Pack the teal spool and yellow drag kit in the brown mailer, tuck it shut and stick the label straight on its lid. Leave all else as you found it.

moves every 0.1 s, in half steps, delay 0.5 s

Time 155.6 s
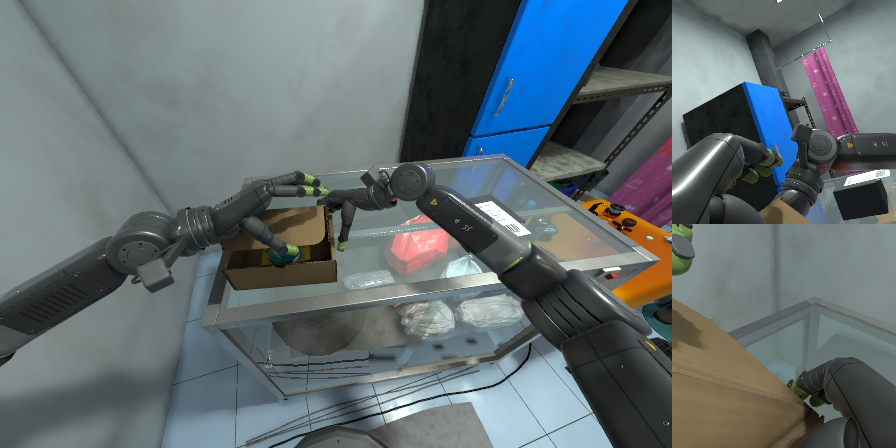C544 R491595343450580467439493579096t515487623i521597627m504606626r487607622l472604602e585581287 L486565319578559519454576453096t515509622i521394624m504394625r487393622l472397603e374577260 E508532

L506480490
L504480492t499499500
L504482494
L504486494
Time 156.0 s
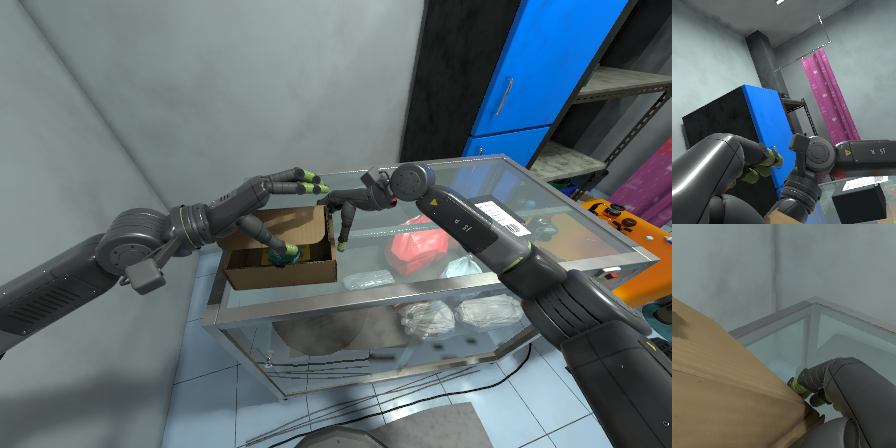C544 R491595343450580467438493579096t515487623i521598626m504606626r487607622l472604602e584581287 L486562317578559519454576453096t514509622i521394624m504394625r487393622l472397603e373575259 E508532

L504488494
L504490496
Lt500499500
hold
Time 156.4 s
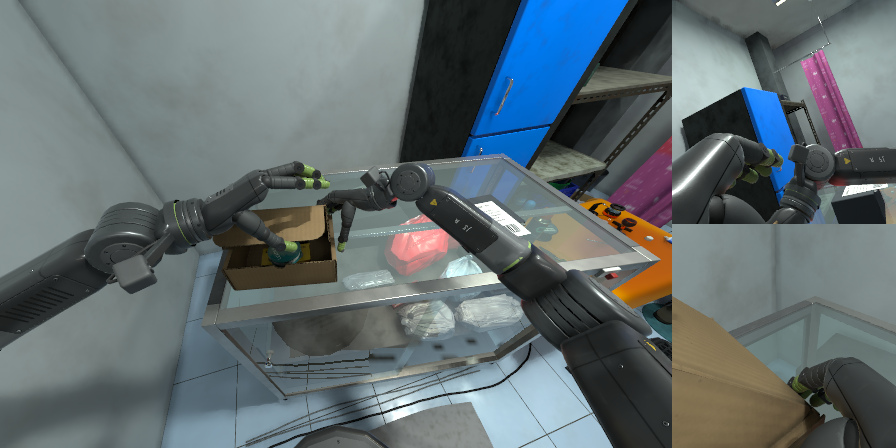C544 R491595343450580467438493578096t515487623i521598626m504606626r487607622l472604602e585581287 L487559316578559519454576453096t514509622i521394624m504394625r487393622l472397603e373574260 E508532

Ri501498500
L502498496
Ri501497501
Ri500496501
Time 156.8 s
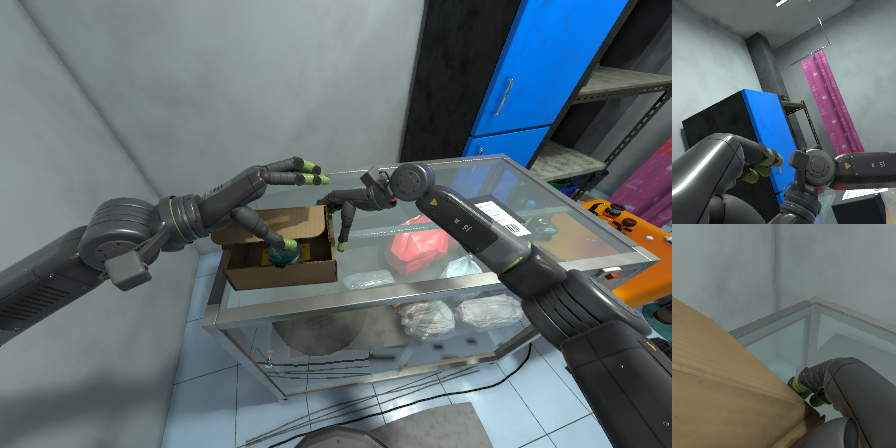C544 R491595343450580467438493578096t515487623i521598626m504606626r487607622l472604602e584581287 L487557315578559519454576453096t514508622i521394624m504394625r487393622l472397603e373573261 E508532

hold
Ri500498501 L502498498
Ri500498501
Ri500499500
Ri500500499 Lt500500501
Ri500501499 Lt500500501
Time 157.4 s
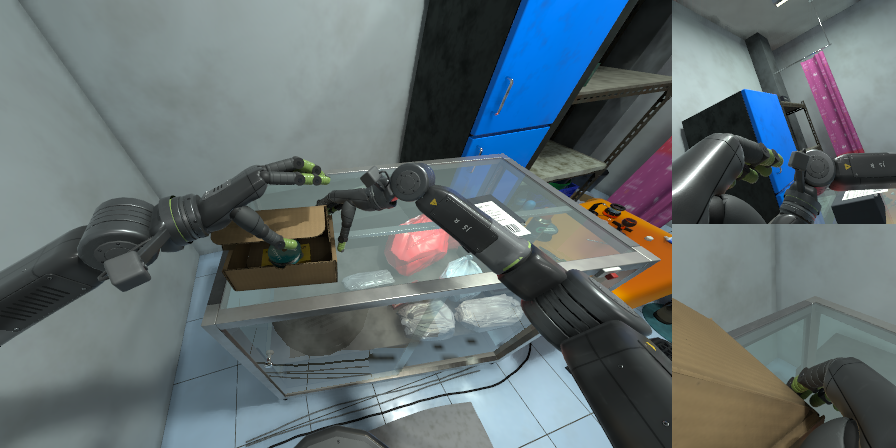C544 R491595343450580467438493578096t515487623i521597626m504606626r487607622l472604602e584581287 L487557315578559519454576453096t515508622i521394624m504394625r487393622l472397603e373573261 E508532

Lt500499500
hold
hold
Ri500499500 Lt499500500
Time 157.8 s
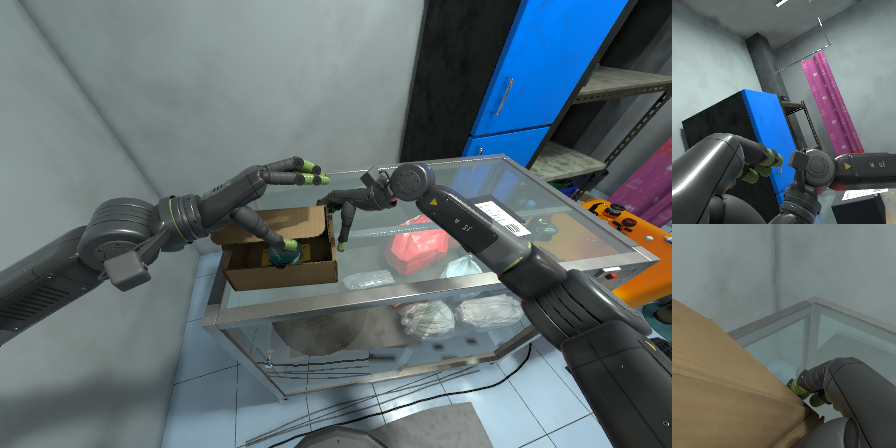C544 R491595343450580467438493578096t515487623i521596627m504606626r487607622l472604602e584581287 L487557315578559519454576453096t515508622i521394624m504394625r487393622l472397603e373573261 E508532

Ri500498501
L504496496
Ri500497501 L504494492
L505488488
L507480488t500503500
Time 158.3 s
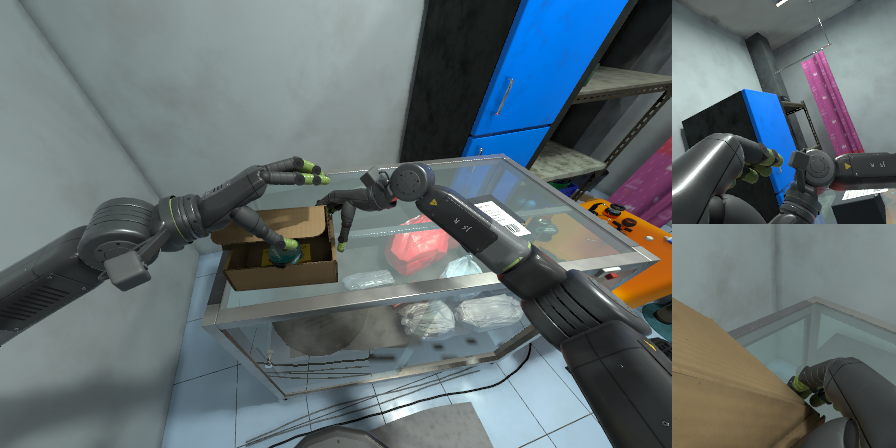C544 R491595343450580467438493578096t515487623i521598626m504606626r487607622l472604602e584581287 L487557315578559519454576453096t516508623i521394624m504394625r487393622l472397603e373573261 E508532

L508472490t500504500
L508468494
Ri501500500 L506468502t500502500
L504470510
L505476516
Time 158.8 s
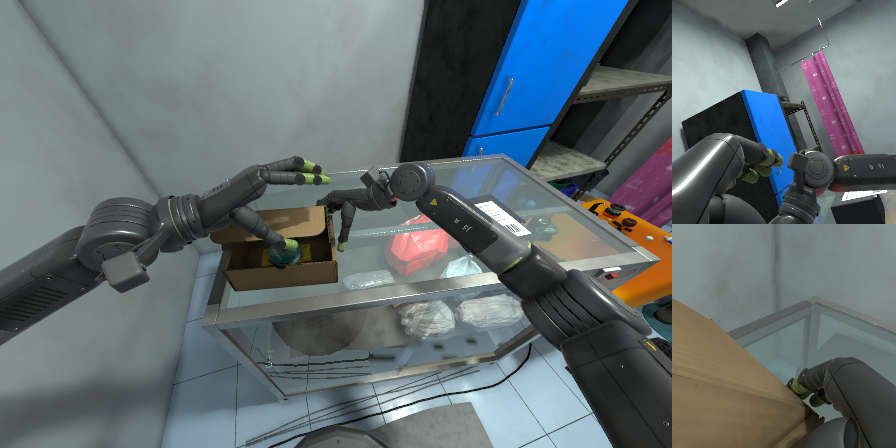C544 R491595343450580467438493578096t515487623i521596627m504606626r487607622l472604602e584581287 L487556314578559519454576453096t515508623i521394624m504394625r487393622l472397603e373573261 E508532

L505486520
Ri500501500 L503498520
L501508518
Ri500506499 L500514510500498500500
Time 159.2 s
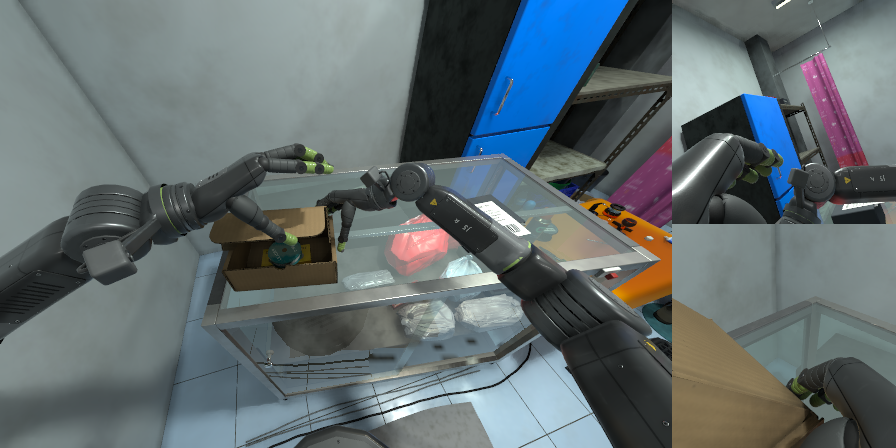C544 R491595343450580467438493578096t515487623i521596627m504606626r487607622l472604602e584581287 L488551314578559519454576454096t515512623i521394624m504394625r487393622l472397603e375573264 E508532

Ri500508498 L502516500
Ri500507498 L502518496
L502520498500498502500
L500520502
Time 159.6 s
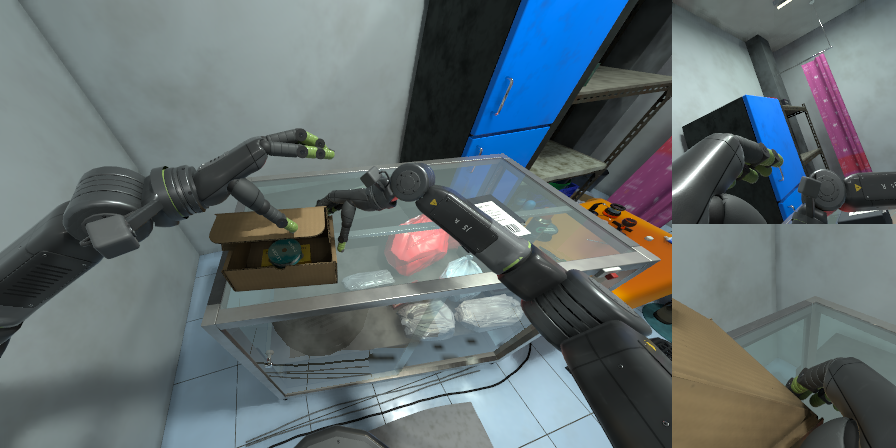C544 R491595343450580467438493578096t515487623i521596627m504606626r487607622l472604602e584581287 L489548318578559519454576453096t515513623i521394624m504394625r487393622l472397603e377574268 E508532

L500518502
L500518504
L502520504
L502520506500498502500e498502498
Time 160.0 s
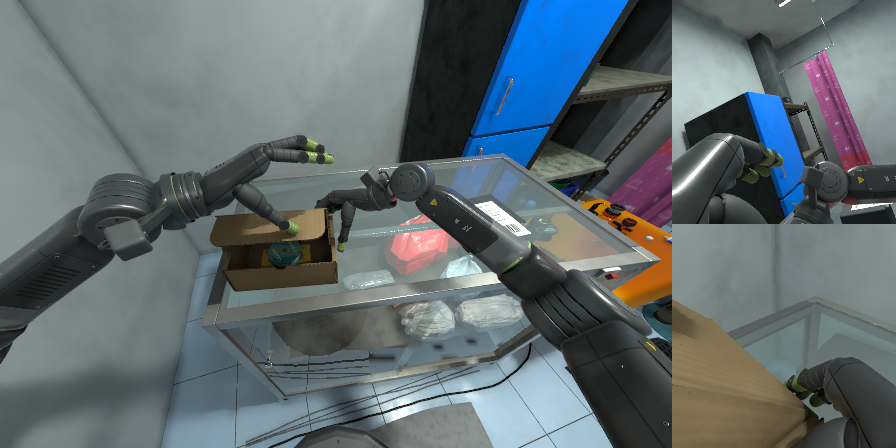C544 R491595343450580467438493578096t515487623i521604625m504606626r487607622l472604602e584581287 L488551319578559520455576453096t515513623i521394624m504394625r487393622l472397603e377575267 E508532

L502520504t499499500
L500520504
L502518504
L502516504502498500500
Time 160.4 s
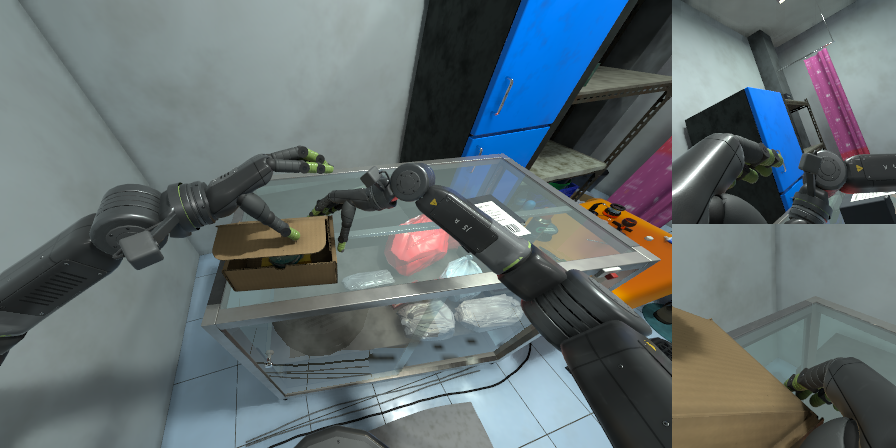C544 R491595343450580467438493578096t515487623i521605625m504606626r487607622l472604602e584581287 L488556320578560520454575452096t516512623i521394624m504394625r487393622l472397603e376576265 E508532

L502516502t498501499
L502516502t498500499
L502516504
L502514504t498498500
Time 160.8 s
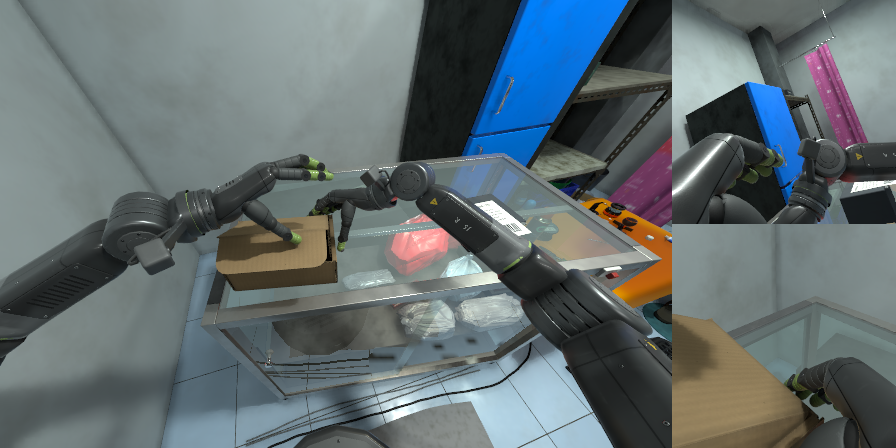C544 R491594343450580467438493578096t515487623i521605625m504606626r487607622l472604602e584581287 L488560321577561521454575452096t516511623i521394624m504394625r487393622l472397603e376576264 E508532

Ri500501500 L502512502t498497501
L502510500t497496501
L502508500
L502508500
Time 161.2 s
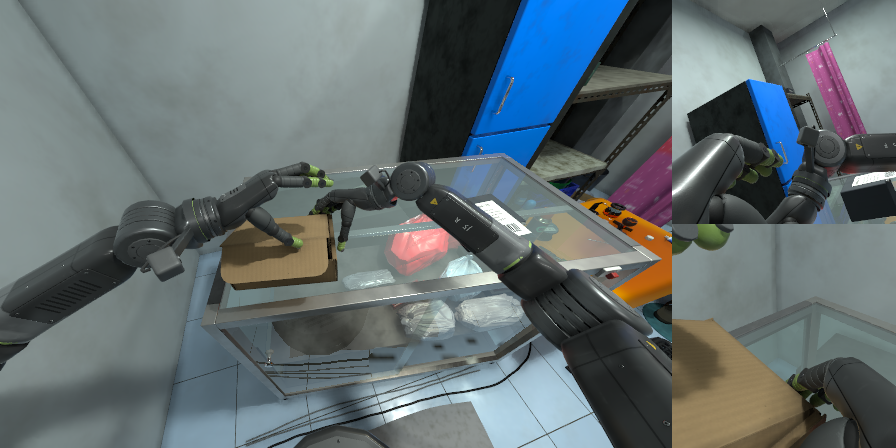C544 R491594343450580467438493578096t515487623i521605625m504606626r487607622l472604602e584581287 L488563322577560522455575452096t516511623i521394624m504394625r487393622l472397603e376577263 E508532

L504506500t496499500
hold
hold
Ri500498501
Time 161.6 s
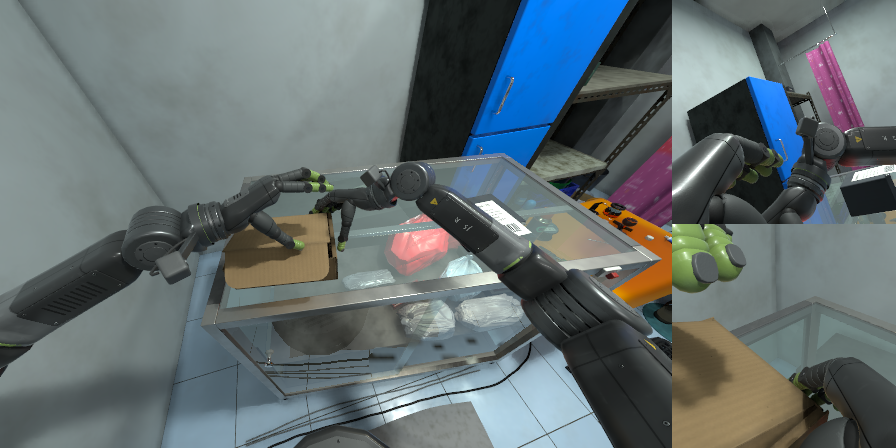C544 R491594343450580467438493578096t515487623i521606624m504606626r487607622l472604602e584581287 L488566323577560522455575452096t517509623i521394624m504394625r487393622l472397603e376578263 E508532

L502498498
hold
Ri500497501 Lt496499500
hold
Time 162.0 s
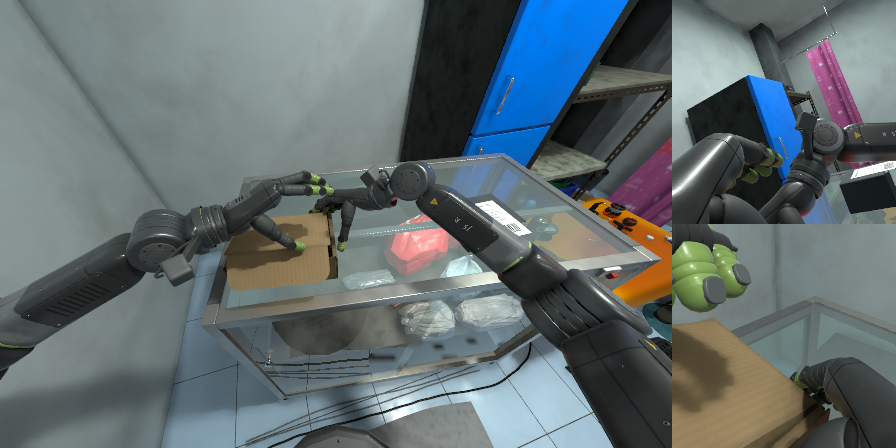C544 R491594343450580467438493578096t515487623i521607624m504606626r487607622l472604602e584581287 L488568324577560522455575452096t517507623i521394624m504394625r487393622l472397603e376579263 E508532

Lt495500500
Lt496502499
Ri501499500 Lt496501499
hold
Ri501500500
hold
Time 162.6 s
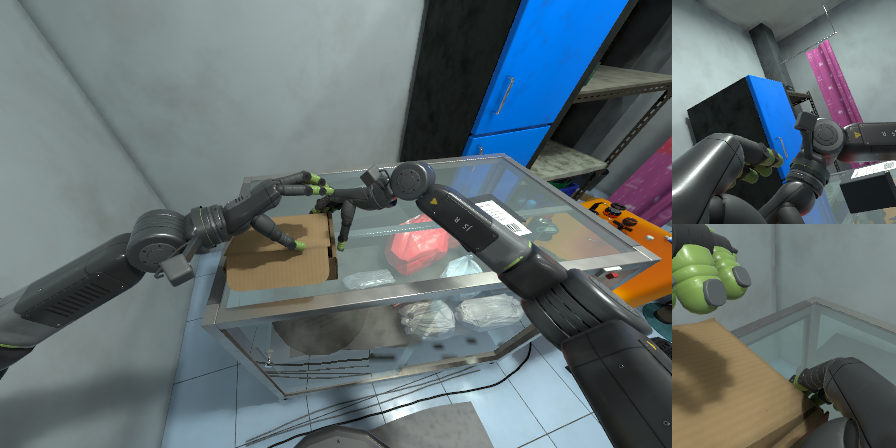C544 R491594343450580467438493579096t515488623i520605624m504606626r487607622l472604602e584581287 L488568324577560522455575452096t516507624i521394624m504394625r487393622l472397603e376578263 E508532

Ri501502500
hold
Ri501502499
Ri501501500
hold
Lt498500500
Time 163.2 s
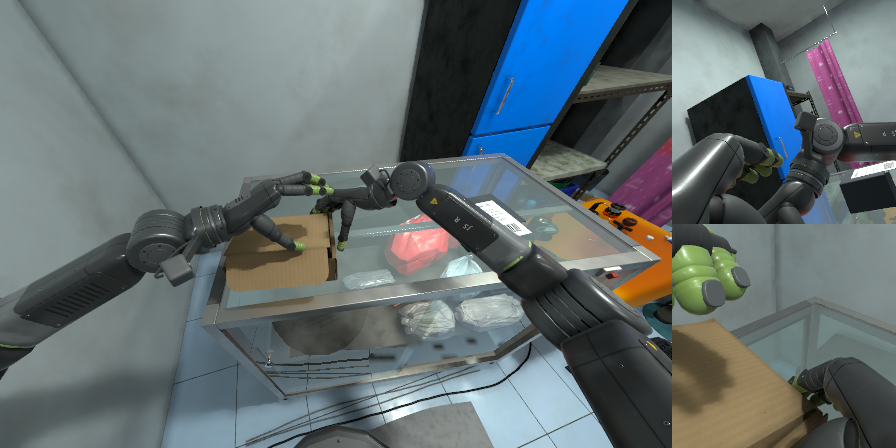C544 R491594343450580467438493579096t515487623i521604625m504606626r487607622l472604602e584581287 L488568323577560522455575451096t516508623i521394624m504394625r487393622l472397603e376578263 E508532

hold
Ri500498501
Lt499500500
Ri500497501
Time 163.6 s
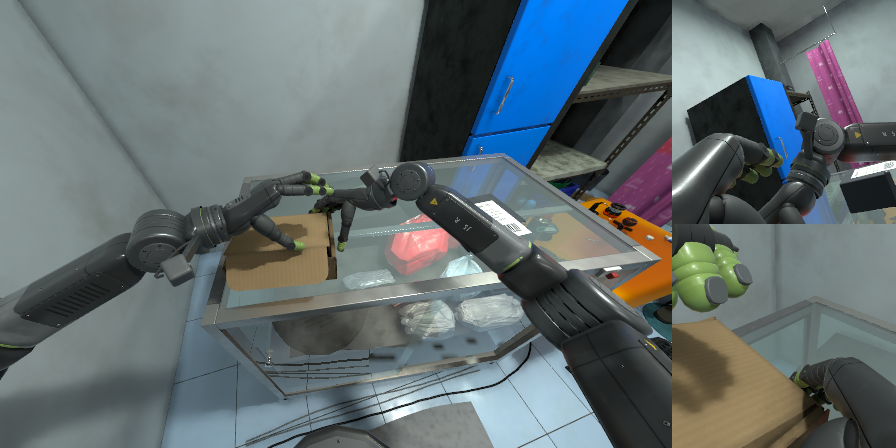C544 R491594343450580467438493578096t515487623i521607624m504606626r487607622l472604602e584581287 L488568324577560522455575452096t514508623i521394624m504394625r487393622l472397603e376578263 E508532

hold
Lt499500500
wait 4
Ri500501500
hold
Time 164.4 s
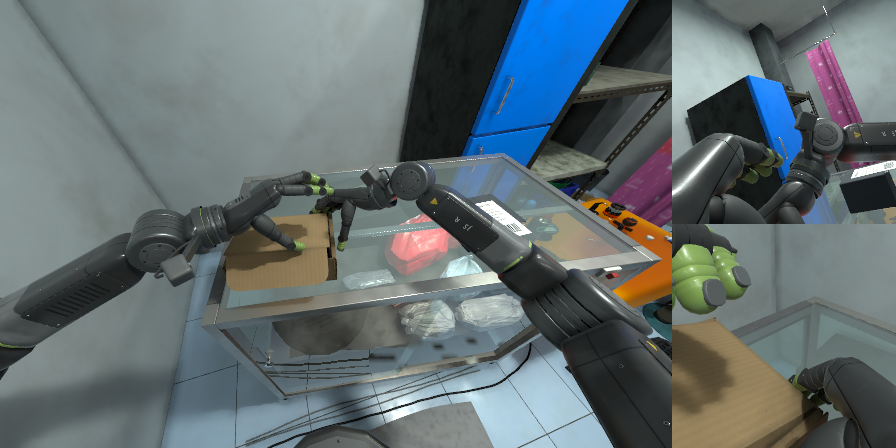C544 R491594343450580467438493579096t515488623i521605625m504606626r487607622l472604602e585581287 L488568324577560522455575452096t515508623i521394624m504394625r487393622l472397603e376578263 E508532

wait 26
L504494496498500500500
L504488494494498500500
L506482492490498500500t499500500
L504480490484496503500t501503500
L503482488482496503500t501504500
L501486486480494503500
L503496482480496503500
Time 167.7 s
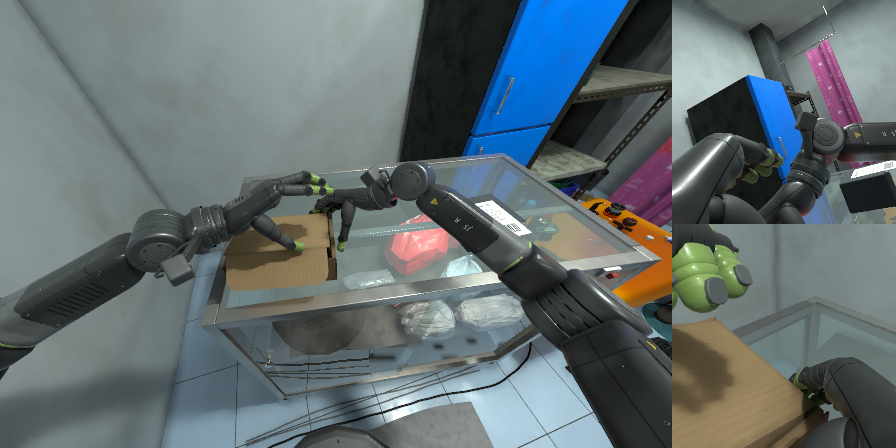C544 R491594343450580467438493578096t515488623i521606624m504606626r487607622l472604602e585581287 L488568324577561521455575451096t515508623i521394624m504394625r487393622l472397603e376578263 E508532

L503502482480496503500
L503508484482496503500
L503510486486496503500
L503510488490498500500
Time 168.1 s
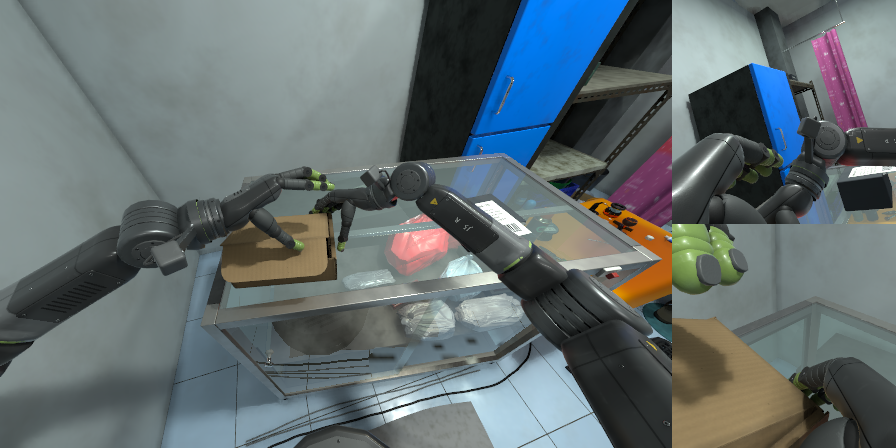C544 R491594343450580467438493578096t515488623i521606624m504606626r487607622l472604602e584581287 L488565322576563517455569443096t515511623i521394624m504394625r487393622l472397603e376577264 E508532

L504508490
L502504494498500500500
hold
hold
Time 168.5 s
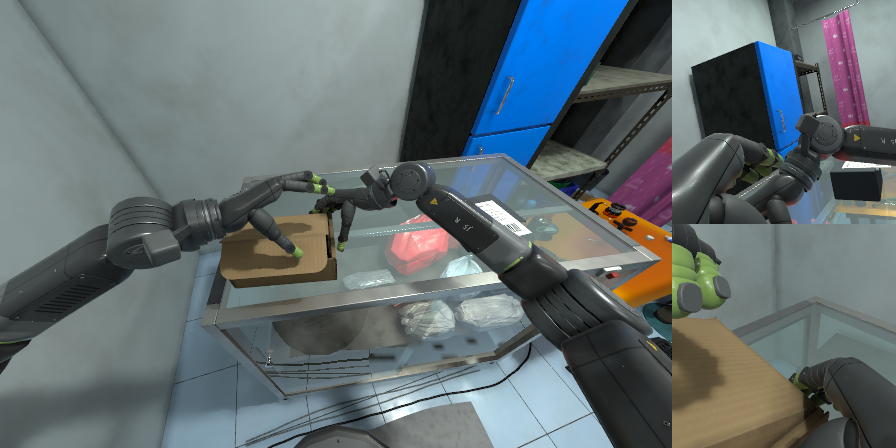C544 R491594343450580467438493578096t515488623i521606624m504606626r487607622l472604602e584581287 L488565319575566510457560433096t515512623i521394624m504394625r487393622l472397603e376577265 E508532

hold
L502498496
hold
hold
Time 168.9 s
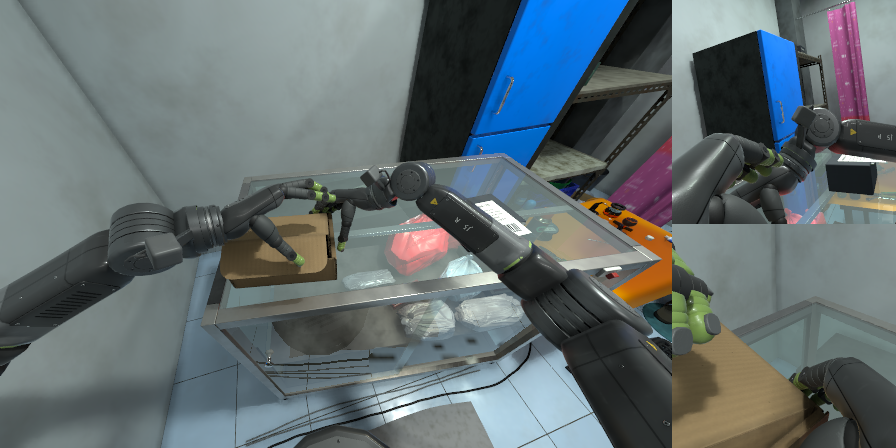C544 R491594343450580467438493578096t515488623i521606624m504606626r487607622l472604602e584581287 L489567317575566508457557430096t515512623i521394624m504394625r487393622l472397603e376578264 E508532

L502498498
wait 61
L502504498
L504510496500498502500
L502514498
L502512500
L500512502502498502500
L500512502
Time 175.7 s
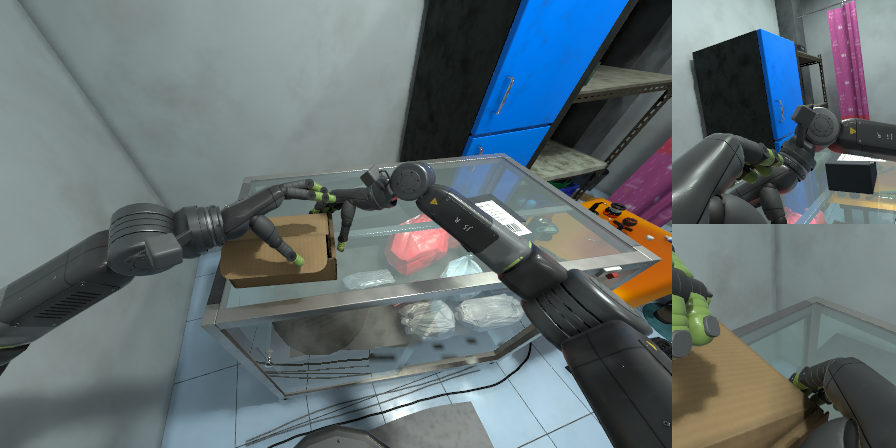C544 R491594343450580467438493578096t515488623i521606624m504606626r487607622l472604602e584581287 L489567317575566508457557430096t515512623i521394624m504394625r487393622l472397603e376577264 E508532

L502512502504496502500
L502512504
L502510504
L500508506502498500500t498500500
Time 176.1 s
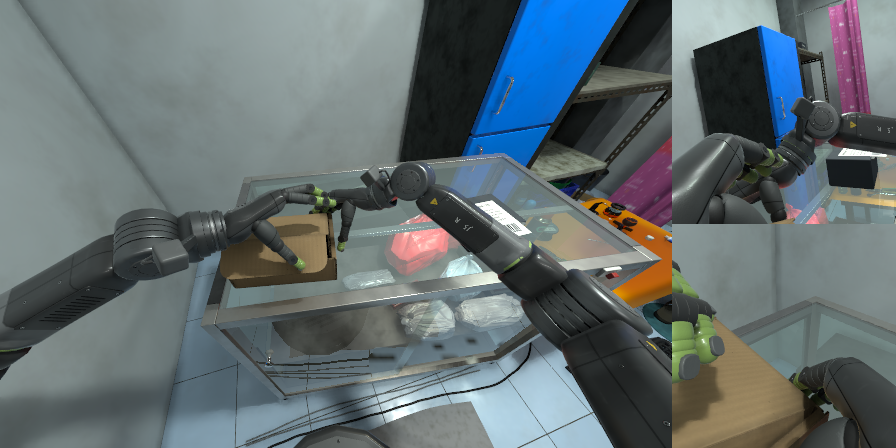C544 R491594343450580467438493578096t515488623i521606624m504606626r487607622l472604602e584581287 L489570317574567509458556429096t515512623i521394624m504394625r487393622l472397603e376578264 E508532

L500508508504496502500
L502508508
L502506508
L500504506502498500500t497499500
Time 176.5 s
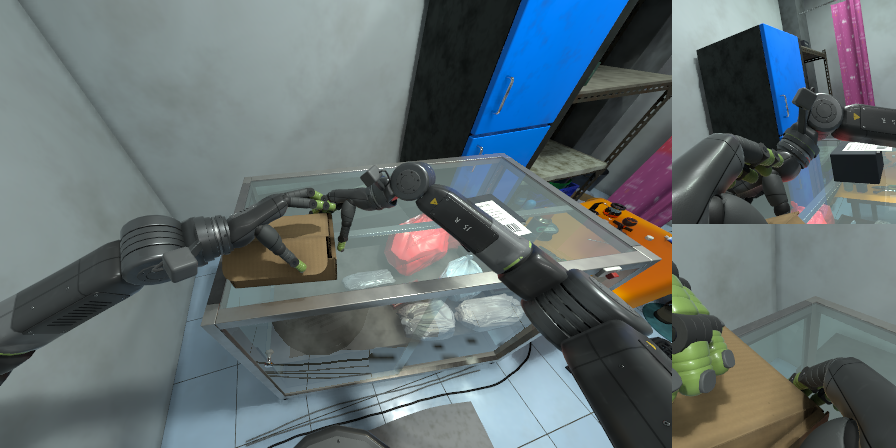C544 R491594343450580467438493578096t515488623i521606624m504606626r487607622l472604602e584581287 L489573318573567511458557429096t516512623i521394624m504394625r487393622l472397603e376580263 E508532

L500504506504498500500
L502502506504498502500t497498500
L502502504t497498500
Lt497497500
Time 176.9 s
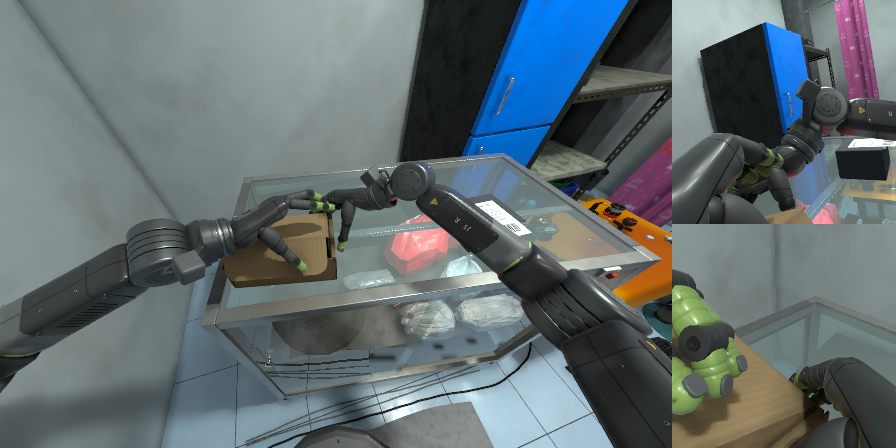C544 R491594343450580467438493578096t515488623i521606624m504606626r487607622l472604602e584581287 L488575320572568514459558429096t516513623i521394624m504394625r487393622l472397603e377581263 E508532

hold
hold
Lt496497500
Ri501498501 Lt496496501
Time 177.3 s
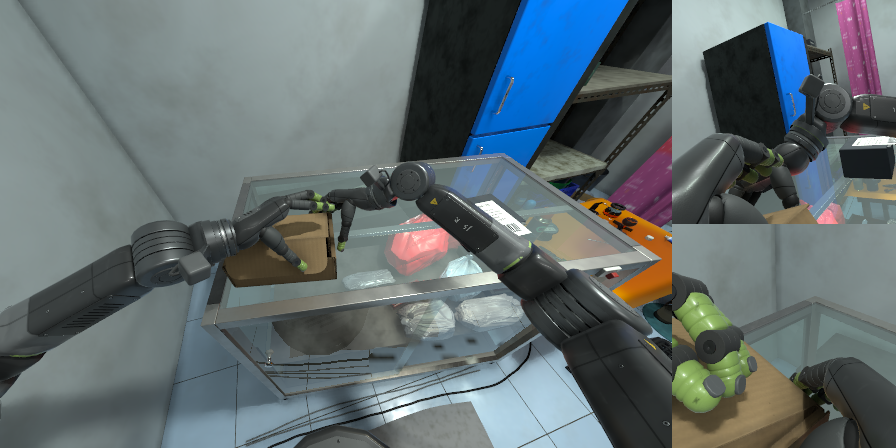C544 R491594343450580467438493578096t515488623i521606624m504606626r487607622l472604602e584581287 L488576322572568515460559430096t516514622i521394624m504394625r487393622l472397603e377582263 E508532

Lt496495501
Ri501497501 Lt497494501
Lt497495501
Ri501497501
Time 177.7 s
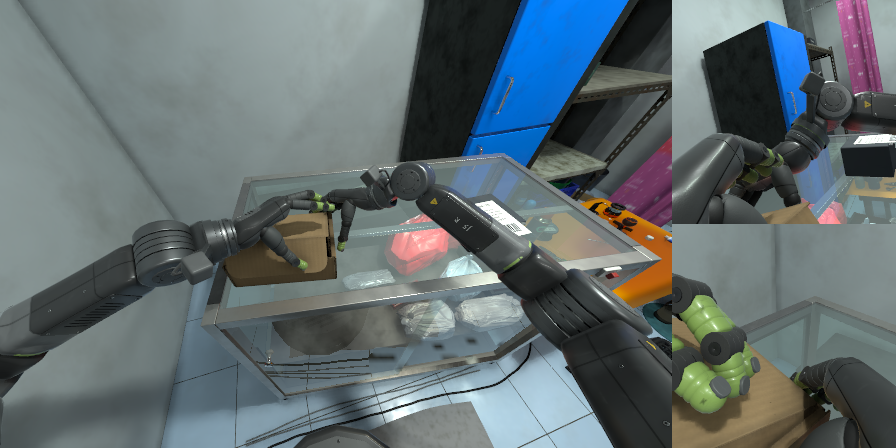C544 R491594343450580467438493579096t515488623i521607624m504606626r487607622l472604602e584581287 L488576322572568516460558430096t516512622i521394624m504394625r487393622l472397603e377582263 E508532

Ri501497501 Lt497497500
hold
hold
hold
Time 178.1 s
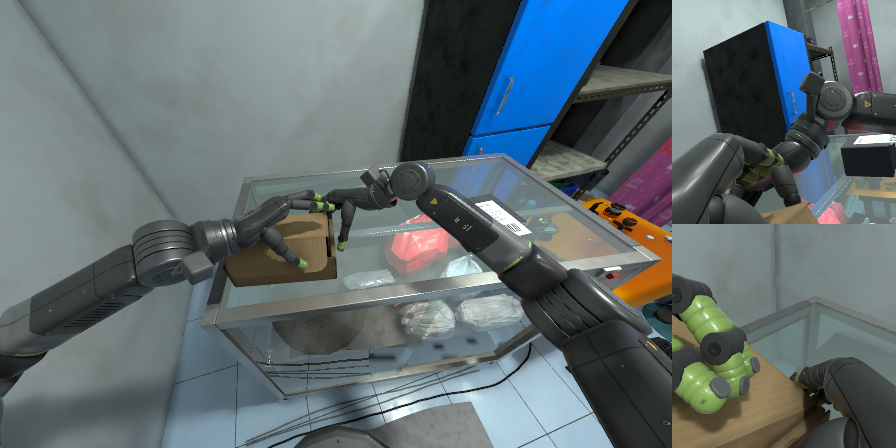C544 R491594343450580467438493579096t515488623i521607624m504606626r487607622l472604602e584581287 L488576322572568516460558429096t515511623i521394624m504394625r487393622l472397603e377582263 E508532

hold
Ri501496501
hold
Ri501495501
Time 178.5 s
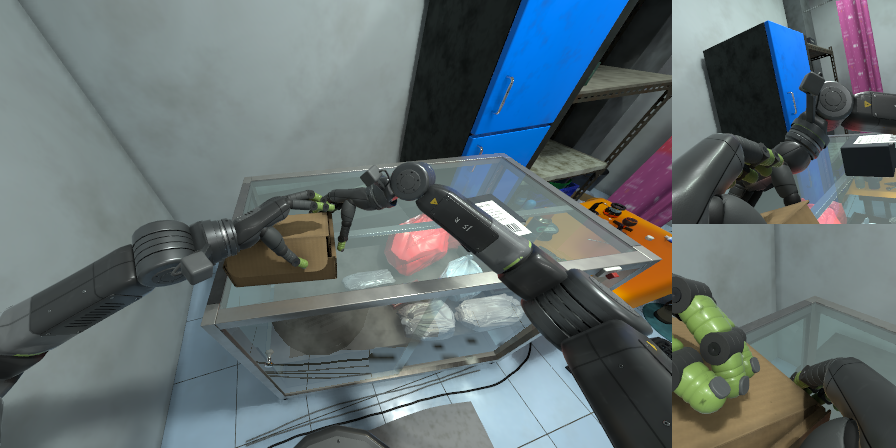C544 R491594343450580467439494579096t515488623i521605624m504606626r487607622l472604602e584581287 L488576322572568516460558430096t515509623i521394624m504394625r487393622l472397603e377582263 E508532

Ri501494502
Ri501493502 Lt498498500
Ri501491503
hold
Ri500491502
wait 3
Ri500493502
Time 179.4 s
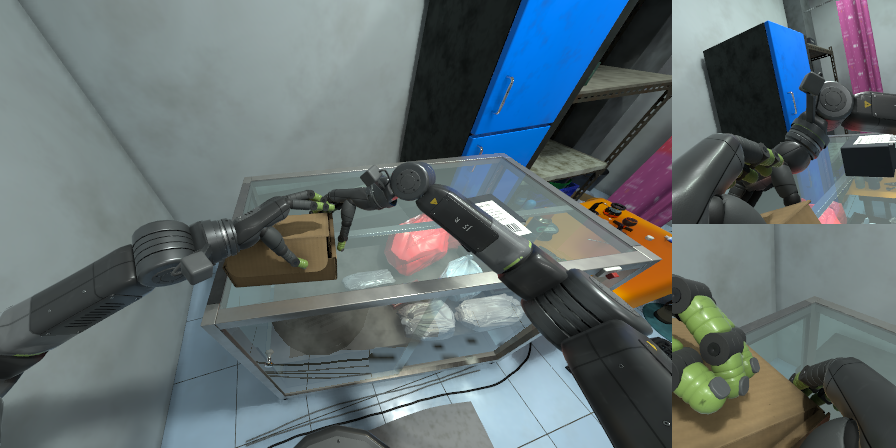C544 R491594343450580467439493579096t515487623i521603625m504606626r487607622l472604602e584581287 L488576322572568516460558430096t516510622i521394624m504394625r487393622l472397603e377582263 E508532

Ri500492502
Ri500493501 Lt496498500
Ri501493501
hold
hold
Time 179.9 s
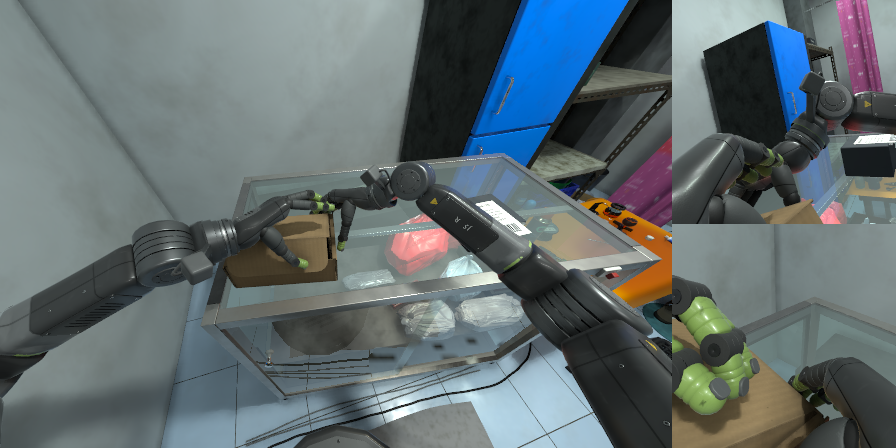C544 R491594343449580467439493579096t515487623i521600626m504606626r487607622l472604602e585581287 L488576322572568516460558429096t516510622i521394624m504394625r487393622l472397603e377582263 E508532

hold
hold
Ri500493501
hold
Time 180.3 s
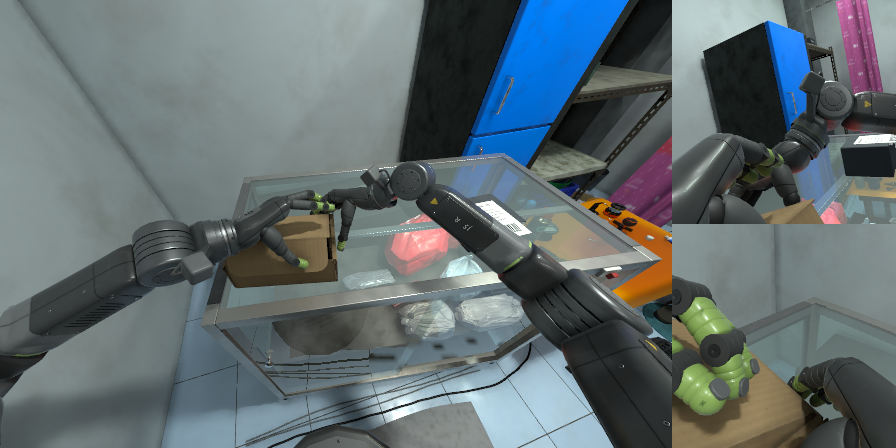C544 R491594343449580468439493579096t515487623i521598626m504606626r487607622l472604602e585581287 L488576322572568516460558429096t516509622i521394624m504394625r487393622l472397603e377582263 E508532

hold
Lt495498500
hold
hold
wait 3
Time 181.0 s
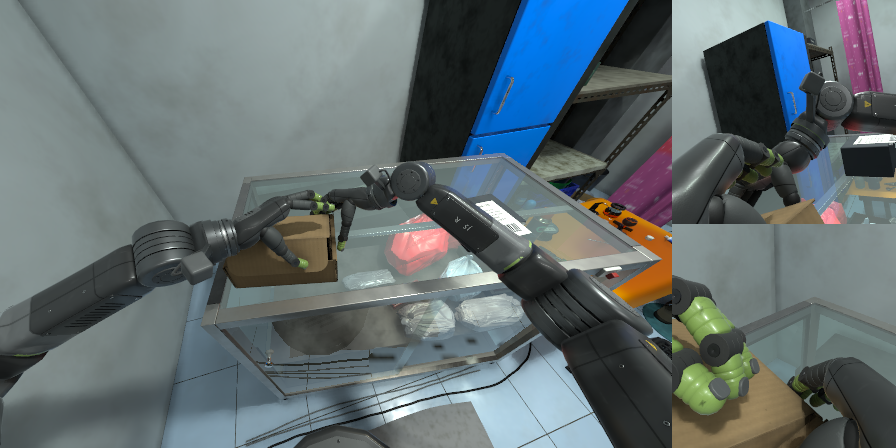C544 R491594343449580468439493579096t515487623i521597626m504606626r487607622l472604602e585581287 L488576322572568516460558429096t516509622i521394624m504394625r487393622l472397603e377582263 E508532

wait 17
Ri501494501
hold
hold
hold
hold
hold
hold
hold
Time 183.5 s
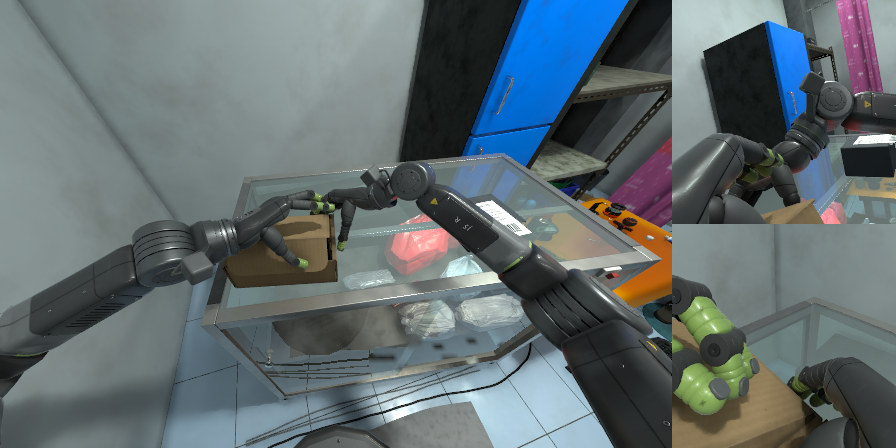C544 R491594343449580468439493579096t515487623i521597626m504606626r487607622l472604602e584581287 L488576322572568516460558429096t515510622i521394624m504394625r487393622l472397603e377582263 E508532

Lt496498500
hold
hold
hold
hold
hold
Lt497498500
hold
hold
hold
Ri500495501
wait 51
L502496500
L502496502
L502496504504502502500
L504496504506502502500
L504494504506502502500
L502492504
L502490504504500502500t496498500
L504488504506500504500
L504488504
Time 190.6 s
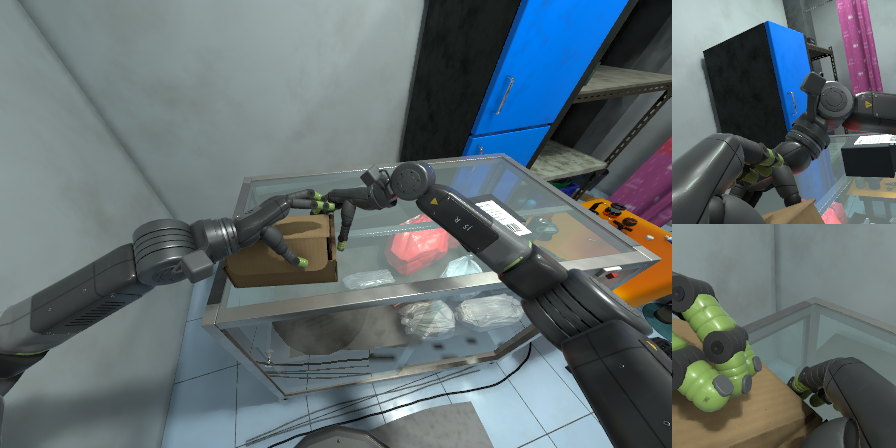C544 R491594343449580467439493579096t515487623i521597626m504606626r487607622l472604602e585581287 L488576322571568516459559430096t516509622i521394624m504394625r487393622l472397603e378582264 E508532

L504488504504502502500
L504488504504502502500
L504488504506502502500
L504490506506502502500
